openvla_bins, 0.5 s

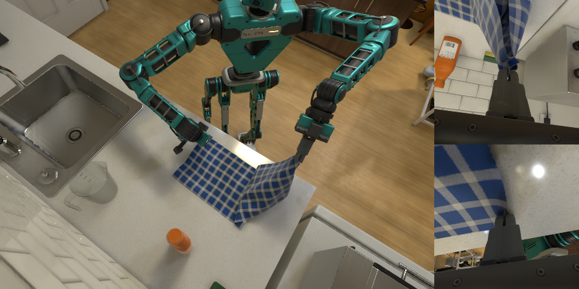R -51 -27 1035, 22 11 97, -79 -56 24, 2. L 248 39 767, -32 89 31, 91 38 -15, 2. Camera 933, 4 -45 -89

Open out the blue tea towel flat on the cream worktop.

94 112 102 88 99 135 0 131 121 115 120 125 130 12
